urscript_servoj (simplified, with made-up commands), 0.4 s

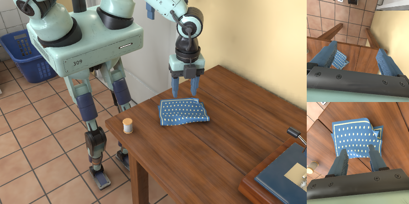R joints -29 57 -2 78 -22 52 70, 448 66 84, 0 1 -100, 49 87 1, 49. L joints -21 -10 -3 137 -25 57 31, 216 168 243, 0 0 -100, 0 100 0, 94. Torso joints 336. Camera 906 -421 591, -60 48 -64, 62 78 0
right: servoj([-0.4979, 0.9993, -0.0430, 1.3557, -0.3875, 0.9145, 1.2288])
right: rq_move(122)
left: servoj([-0.3599, -0.1811, -0.0587, 2.3985, -0.4395, 1.0023, 0.5425])
left: rq_move(0)
set_torso([0.336])

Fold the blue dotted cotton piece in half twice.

right: servoj([-0.5083, 0.9855, -0.0671, 1.3797, -0.3677, 0.9048, 1.2914])
right: rq_move(136)
